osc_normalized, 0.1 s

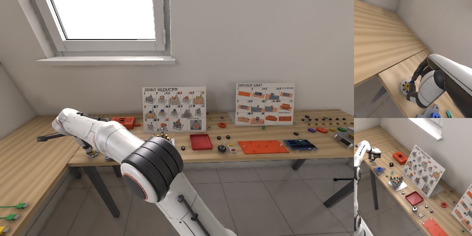R 562 597 43, 0 1 -100, 93 37 0, 2, tips 24 49 155, 26 82 157, 9 64 89, -15 60 80, -31 59 73. Base. Camera 30 154 585, 83 -4 -56, -5 -100 0

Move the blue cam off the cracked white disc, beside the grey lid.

[0.017, -0.013, 0.027, 0.000, 0.000, 0.000, 1.00, 0.000, 0.000, 0.000, 0.000, 0.000, 0.000, 0.000, 0.000, 0.000, 0.000, 0.000, 0.000, -0.001, 0.001, -0.006, 0.000, 0.000, 0.000]
